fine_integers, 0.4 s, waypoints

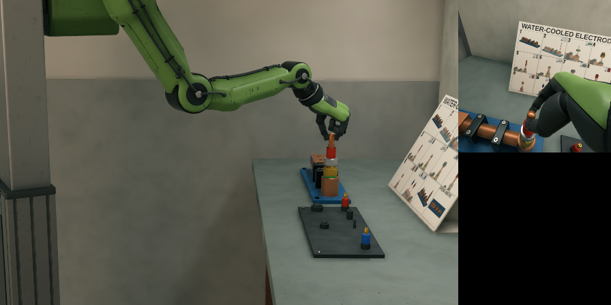R 670 -164 173, 23 35 -91, 84 -54 0, 4, tips 16 32 124, 18 57 126, 6 45 63, -10 42 56. Base. Camera -486 -1779 560, 45 86 -22, 89 -46 1
66999,-16369,17268,-25252,-13896,-5556,362,1600,3230,12394,1801,5676,12576,640,4507,6335,-995,4237,5643,0,0,0

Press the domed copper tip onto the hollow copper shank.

66992,-16381,16591,-25275,-13864,-5548,0,1885,6248,11087,2181,2659,11071,634,4453,6317,-995,4338,5613,0,0,-6
